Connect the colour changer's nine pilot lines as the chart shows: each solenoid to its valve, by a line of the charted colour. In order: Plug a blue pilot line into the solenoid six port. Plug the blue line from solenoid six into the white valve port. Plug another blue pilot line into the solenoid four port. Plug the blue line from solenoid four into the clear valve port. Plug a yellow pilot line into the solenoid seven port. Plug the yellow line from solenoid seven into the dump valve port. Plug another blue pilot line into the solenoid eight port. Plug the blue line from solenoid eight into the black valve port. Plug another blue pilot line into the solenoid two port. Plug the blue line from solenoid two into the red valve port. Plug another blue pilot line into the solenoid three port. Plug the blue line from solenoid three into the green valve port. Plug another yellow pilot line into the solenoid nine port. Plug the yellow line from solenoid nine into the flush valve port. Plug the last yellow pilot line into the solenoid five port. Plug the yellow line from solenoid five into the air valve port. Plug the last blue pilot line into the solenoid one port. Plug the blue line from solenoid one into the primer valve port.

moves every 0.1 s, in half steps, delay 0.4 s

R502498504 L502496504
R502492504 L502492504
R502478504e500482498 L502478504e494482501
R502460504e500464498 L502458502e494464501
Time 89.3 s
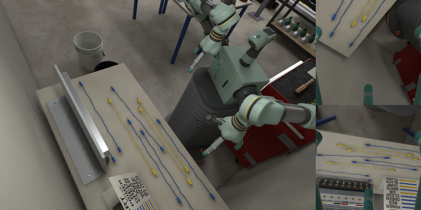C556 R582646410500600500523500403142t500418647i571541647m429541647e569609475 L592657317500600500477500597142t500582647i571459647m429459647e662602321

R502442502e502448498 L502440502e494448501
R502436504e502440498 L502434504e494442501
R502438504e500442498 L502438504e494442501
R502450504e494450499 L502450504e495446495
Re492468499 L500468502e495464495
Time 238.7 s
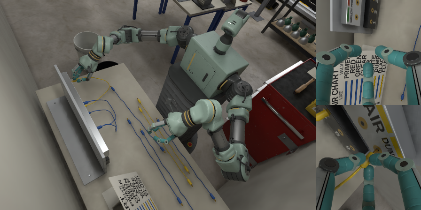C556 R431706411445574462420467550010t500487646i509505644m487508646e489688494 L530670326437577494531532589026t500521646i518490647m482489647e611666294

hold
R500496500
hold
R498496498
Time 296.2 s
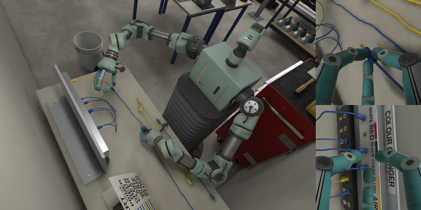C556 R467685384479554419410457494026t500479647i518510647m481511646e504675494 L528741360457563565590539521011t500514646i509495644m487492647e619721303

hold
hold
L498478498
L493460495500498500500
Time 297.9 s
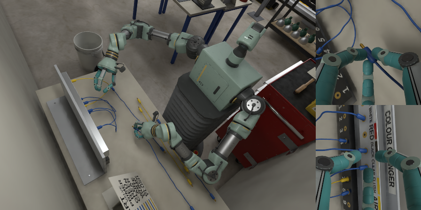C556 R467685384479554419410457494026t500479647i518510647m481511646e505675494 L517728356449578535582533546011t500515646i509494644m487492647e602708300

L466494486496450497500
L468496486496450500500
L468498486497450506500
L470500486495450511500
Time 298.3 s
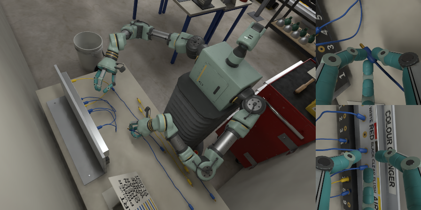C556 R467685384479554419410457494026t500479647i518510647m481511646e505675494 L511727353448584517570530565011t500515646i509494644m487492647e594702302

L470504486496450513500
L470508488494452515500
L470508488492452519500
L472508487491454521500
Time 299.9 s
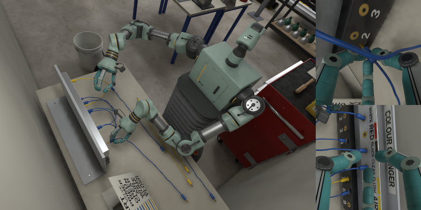C556 R467685384479554419410457494026t500479647i518510647m481511646e504675494 L487733340443566452483548586010t500514646i508495644m487492647e579713332

hold
hold
L502496500502496498500
L500494500503494496500
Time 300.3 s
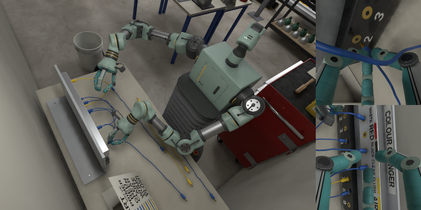C556 R467685384479554419410457494026t500479647i518510647m481511646e504675494 L485734339442566451482548586009t500514646i508496644m489491646e578713333

L498492498505490491500
L496492497505490491500
L498492496505490491500
L498494498503492494500
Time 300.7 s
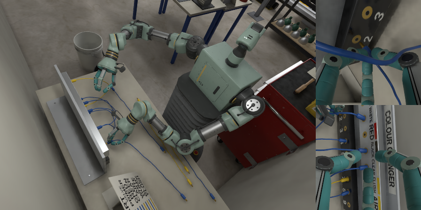C556 R467685384479554419410457494026t500479647i518510647m481511646e504675494 L485734339443566451482548586010t500514646i509495645m489491646e578713333

hold
hold
hold
hold
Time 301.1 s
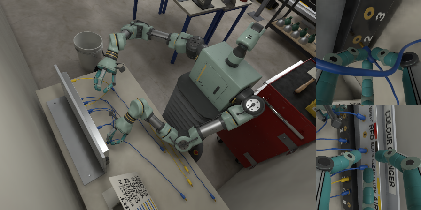C556 R467685384479554419410457494026t500479647i518510647m481511646e504675494 L484733338449570450480547586010t500514646i509495645m489491646e576711337

hold
L497498494
L491500491
L491500489
L493500493
L497500494
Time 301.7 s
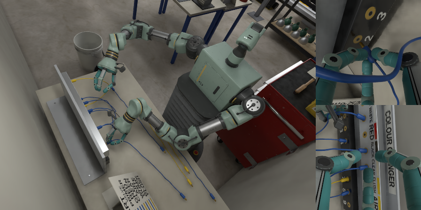C556 R467685384479554419410457494026t500479647i518510647m481511646e504675494 L484733338451571449479547586010t500514646i509495645m489491646e575710338

L499500494
L499498494
hold
hold
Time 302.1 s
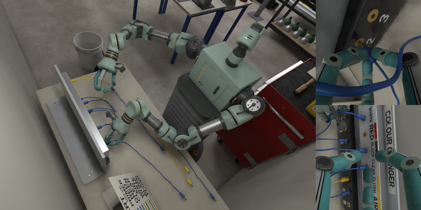C556 R467685384479554419410457494026t500479647i518510647m481511646e504675494 L482734337451571449479547586010t500514646i509495645m489491646e574709338

hold
hold
L502496500502500500500t500496499i499500500
L500494498
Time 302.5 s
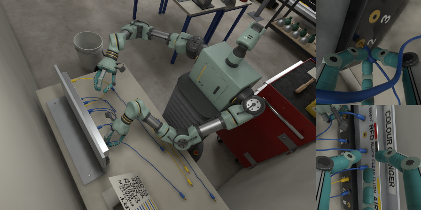C556 R467685384479554419410457494026t500479647i518510647m481511646e504675494 L482734336451571449479547586010t500514646i509495645m489491646e574708338

L498494498
L498496496m504504498
Lt500497499m503504498
hold
Lm504504498
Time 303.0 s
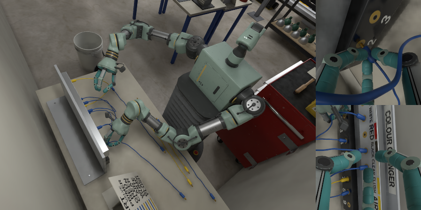C556 R467685384479554419410457494026t500479647i518510647m481511646e504675494 L482734336451571450479546586009t500514646i508495645m489491646e573708338

Lt500496498i499501499
Lt500495498m506505497
L502496498i498501499
Lt500496498i499500499m505505497
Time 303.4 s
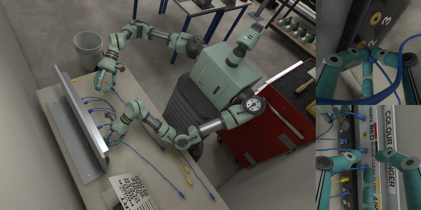C556 R467685384479554419410457494026t500479647i518510647m481511646e504675493 L481733336451571450479546586009t500514646i508495645m488492646e573708338

L500498496t500501499i505497501m499501499
Lt500507500i511494502m494498500
L501498496t500509500i513493503m492497500
Lt500508501i509495502m492496501
Lm495498500
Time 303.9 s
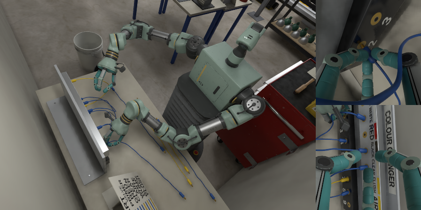C556 R467685384479554419410457494026t500479647i518510647m481511646e504675493 L481733336451571450479546586008t500514646i507496644m488492646e573708338

Lt500501500m498499500
hold
L506500501495502509500
L510506503488506520500
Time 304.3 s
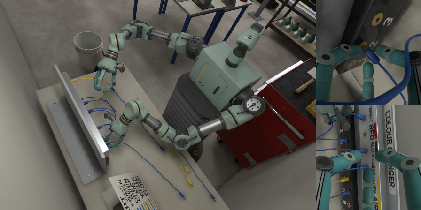C556 R467685384479554419410457494026t500479647i518510647m481511646e504675493 L481734335451571450479546586029t500523646i519489646m481489646e573707337

L517512506482510530500
L519514508479512539500e554558481
L521516507479512543500e561564486
L521518507479512545500e564564492
L519514508482510536500e552550494
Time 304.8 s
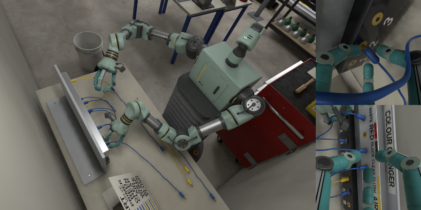C556 R467685384479554419410457494026t500479647i518510647m481511646e504675494 L481734335448568449478547585030t500523646i519489646m480488646e574709337

L513508504489508524500
L508502503494504513500
hold
hold
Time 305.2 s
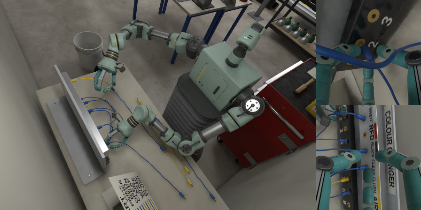C556 R467685384479554419410457494026t500479647i518510647m481511646e504675494 L483736336432549446472551581030t500523646i520489646m480488646e583719334

hold
Lt500497500i497502500m503502500
L504496498t500496500i496502500m504502500e501504508
Lt500496500i496502500
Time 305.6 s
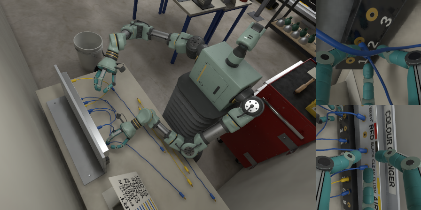C556 R467685384479554419410457494026t500479647i518510647m481511646e504675494 L484737337426539446470552579030t500523646i520489646m480488646e588723333

Lt500496500i496502500m504502500
Lt500496500i496502500m504502500
Lt500496500i496503500m504502500
L502494500t500496500i495503500m504502500
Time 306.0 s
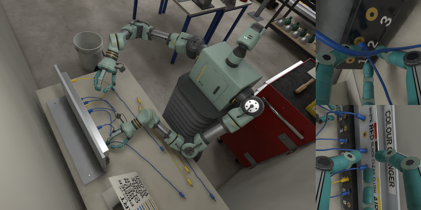C556 R467685384479554419410457494026t500479647i518510647m481511646e504675494 L484737337426539446469553579024t500520646i517490647m482490646e588723333

L502492500t500496500i499500500m504502500e497504510
L500490500t500496500m504503500
L500490500t500496500m504503500
L498490496t500501500i501500500m504503500
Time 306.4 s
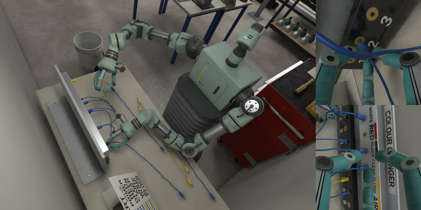C556 R467685384479554419410457494026t500479647i518510647m481511646e504675494 L484737337425539446469552579015t500516646i513492647m486492646e589724334

L495492491t500497498i494504497m505503497
L491494489t500494497i491506496m508505495
L488496487
L487496490
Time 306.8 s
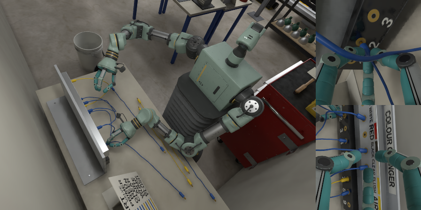C556 R467685384479554419410457494026t500479647i518510647m481511646e504675494 L484736337425539446470552580010t500512647i513492647m489494647e589724335

L486496488
L484496486
L484498484
L486498484
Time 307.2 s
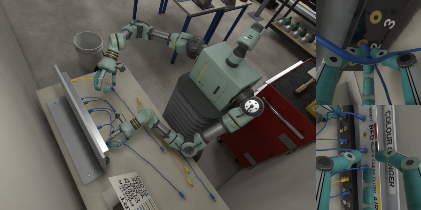C556 R467685384479554419410457494026t500479647i518510647m481511646e504675493 L483736336426539446470552580007t500513646i510494646m490495646e588724335

hold
L499498492
L503498496
L508498497
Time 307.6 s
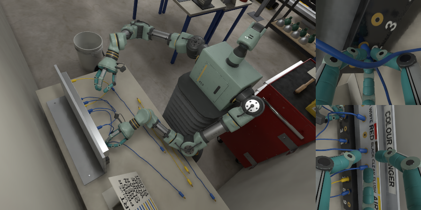C556 R467685384479554419410457494026t500479647i518510647m481511646e504675493 L481736335425539446470552580007t500513646i509494646m490495646e587722335

L508498499
L508498499
hold
L506498499
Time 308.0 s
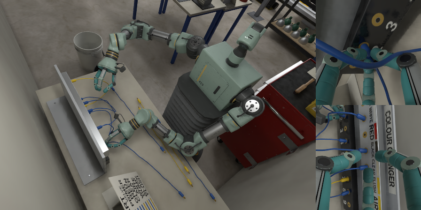C556 R467685384479554419410457494026t500479647i518510647m481511646e504675493 L482736336425539446470552580007t500513646i509494646m490495646e587723335

hold
Lm506503497
hold
Lt500495498i495503497m505503497
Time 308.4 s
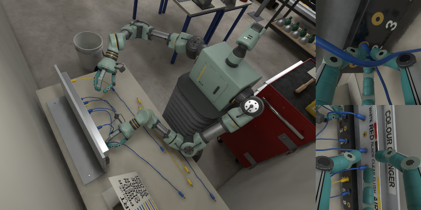C556 R467685384479554419410457494026t500479647i518510647m481511646e504675493 L482736335425539446469552580007t500512646i510494646m491495646e588723335

L502498498t500501499i500500499m499499499
L508494503t500507500i506497500m493496500
L522486513t500509500i508496500m491495501e504504501
L540468527t500508500i508496500m491495501e511514509
L556448541t500504500i505498500m495497501e516520516
L564430544498508496500t500501500i502499500e518520514
L562418543491518491500e514510498
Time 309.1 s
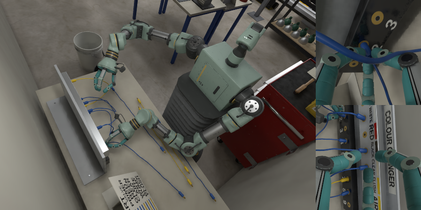C556 R467685384479554419410457494026t500479647i518510647m481511646e504675494 L482736336426539446469553579013t500516646i513492646m489493645e588724335

L553418534486530488500e509496477
L541426523482536484500e505484457
L532434512482540484500e501474443
L525442505480542484500
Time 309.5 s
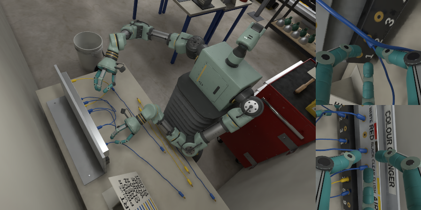C556 R467685384479554419410457494026t500479647i518510647m481511646e504675494 L490728342425539447471553580026t500521646i519490646m482489646e591727337

L520444500482544486500
L519444492482544488500
L516440484482546488500
L515440474485546490500e513428398
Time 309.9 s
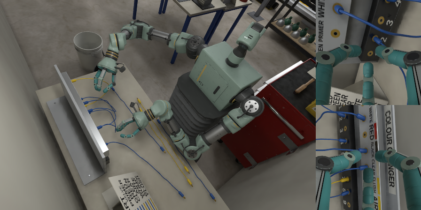C556 R467685384479554419410457494026t500479647i518510647m481511646e504675493 L497717346419541459492562578026t500521646i519490646m482489647e592725332

L514438464487548490500
L513436458491548491500
L512432452495548493500
L509428446501548492500
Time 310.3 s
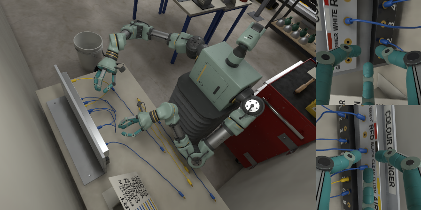C556 R467685384479554419410457494026t500479647i518510647m481511646e504675494 L499709345414544475515569571026t500521646i519490646m482489647e593719320

L509426440509548491500
L508424435517546490500
L507422431523542489500
L505422429529538486500
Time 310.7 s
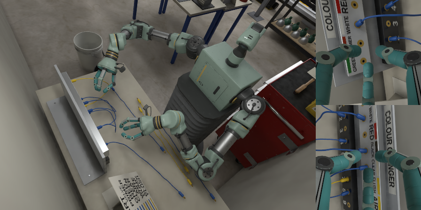C556 R467685384479554419410457494026t500479647i518510647m481511646e504675494 L500698338412548498538571559026t500521646i519490646m482489647e599703299

L503424427530532484500
L503424429530528482500
L502428435526522483500
L503434445519516488500
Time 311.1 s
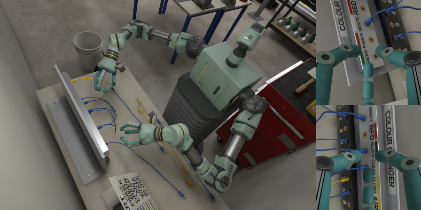C556 R467685384479554419410457494026t500479647i518510647m481511646e505675494 L501688330417552520554564555026t500521646i519490646m482489647e604691289

L503450461
hold
L503486492
hold
